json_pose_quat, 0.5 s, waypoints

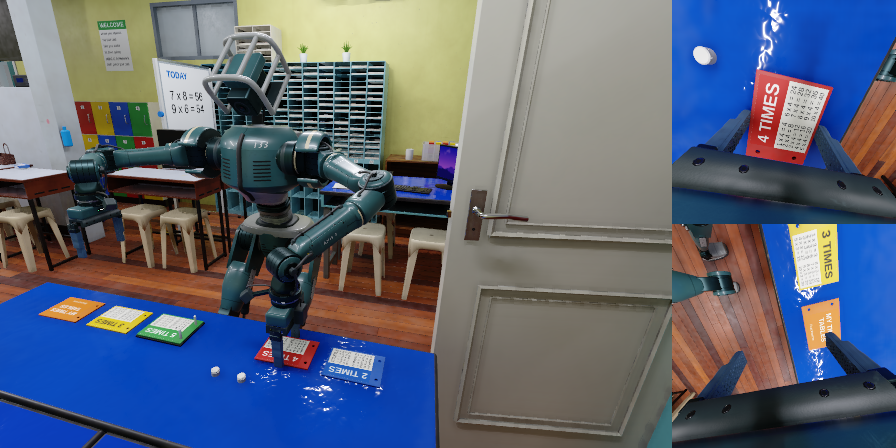R 427 -288 161, 0 0 -100, 100 5 0, 110. L 493 310 18, 0 0 -100, -100 -5 0, 89. Base. Camera 1062 596 540, -90 -28 -33, -30 95 1
{"right": {"position": [0.427, -0.288, 0.161], "rotation": [0.001, -0.691, -0.723, 0.001], "gripper": 0.110}, "left": {"position": [0.493, 0.310, 0.018], "rotation": [0.000, 0.725, -0.689, 0.000], "gripper": 0.089}, "base": [0.000, 0.000, 0.000]}

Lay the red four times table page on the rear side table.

{"left": {"position": [0.494, 0.308, 0.015], "gripper": 0.084}}
